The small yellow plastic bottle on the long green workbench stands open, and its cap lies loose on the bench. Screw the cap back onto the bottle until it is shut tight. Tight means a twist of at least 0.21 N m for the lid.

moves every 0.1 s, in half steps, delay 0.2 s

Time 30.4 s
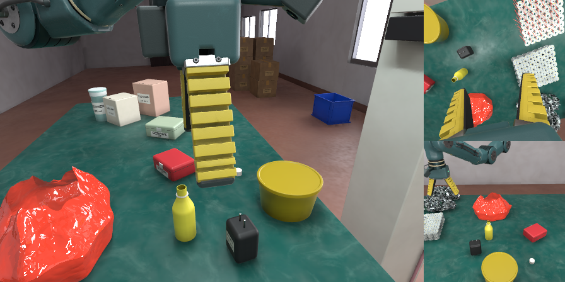C525 R500528308500600500519500402092e442493349

hold
R501502506500496500500
R503506517500488500500
R506510529500480500500
R508514540500472500500
R507518548500466500500
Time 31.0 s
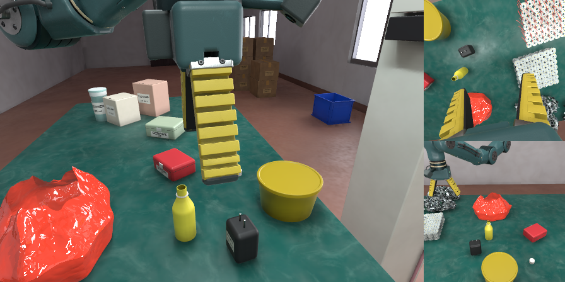C525 R500529310500600500525500403092e441494350

R505518547500466500500
R507518548500466500500
R509516546500466500500
R509516546502466500500
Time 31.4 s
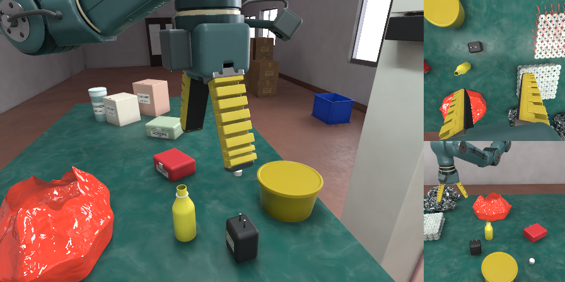C525 R502533321500600499548500412092e439496354

R507516546502468500500
R507518548500468500500
R507518548500466500500
R506514539502470500500
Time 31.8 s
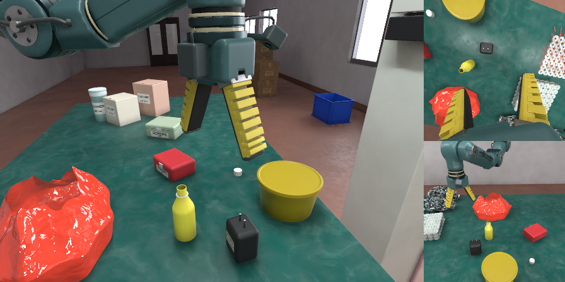C525 R504536331500600500569500428092e437498358

R506510527502478498500
R503506517500488498500
R501502506500496500500
hold
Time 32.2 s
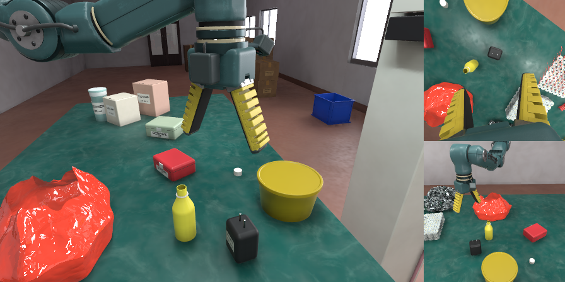C525 R505539339500600500582500443092e436499361

R500500500
hold
R502502512500496500500
R507506531500490500494
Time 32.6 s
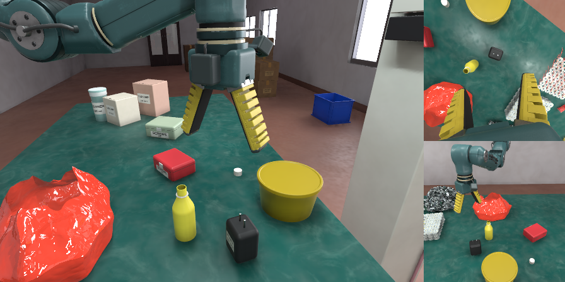C525 R505540339500600500583500444092e436499361

R511514556500484500500
R514520577500480500492
R514522589500476500500
R514524591500474500496
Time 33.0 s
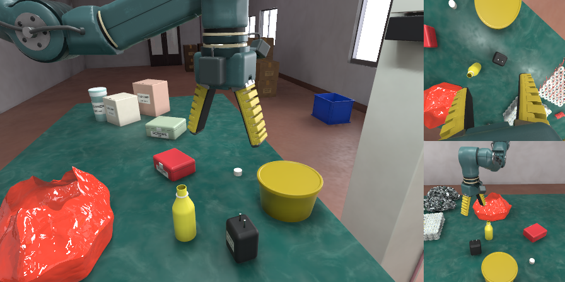C525 R507542348500600500588500452084e436500363

R514524591502474500500
R514524589502476500495
R516522590502476498500
R514520591500474498495
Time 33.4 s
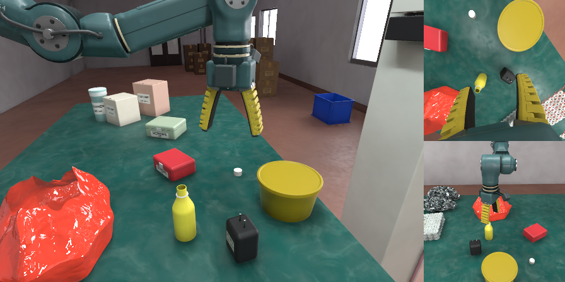C525 R510547369499600499595501470077e437500369

R512520591500474498500
R514522589502474500496
R517522588502474500500
R517520588502476498495
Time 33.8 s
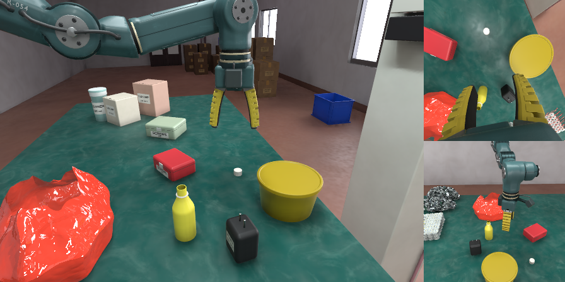C525 R514552389500600499599500489068e440500376

R514520589502476498500
R514520589500474500497
R512518579500478500500
R507516558502484498500
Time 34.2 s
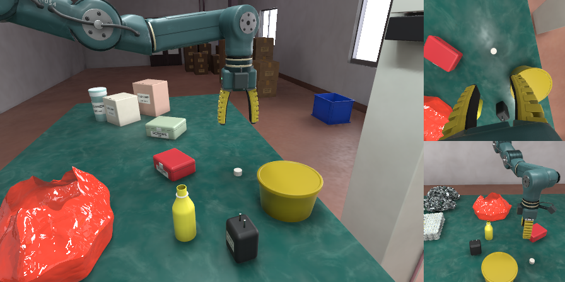C525 R518557408500600500600500508061e446497385

R503510531502490498500
R502504512
hold
hold
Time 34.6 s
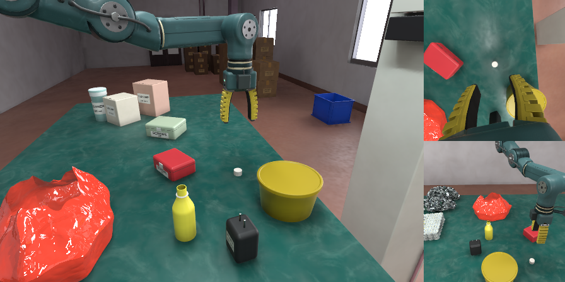C525 R519560420500600500598500519060e450494392

hold
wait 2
R500508500e500506500
R500522500e500520500
R500536500e500532500
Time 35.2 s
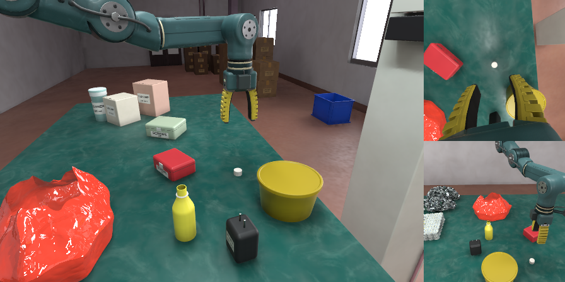C525 R519560420500600500598500519060e450494392

R500546500e500538500
R500546500e500540500
R500540500e500540500
R500536500e500540500
